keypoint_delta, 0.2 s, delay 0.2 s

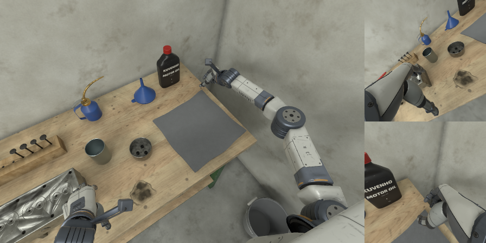R 105 683 675, -54 82 18, 33 2 94, 24, tips 15 19 124, 15 74 126, 6 43 74, -10 40 66, -21 39 60. L -233 595 95, 0 100 0, 55 0 -83, 96, tips 15 12 123, 21 -106 124, 4 -106 125, -13 -107 122, -28 -104 102. Camera 790, 0 84 54, 100 0 0

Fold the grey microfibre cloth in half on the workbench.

R500527500502501504499500496t500500500i500500499m500501500r500500500l500500500 L500528500
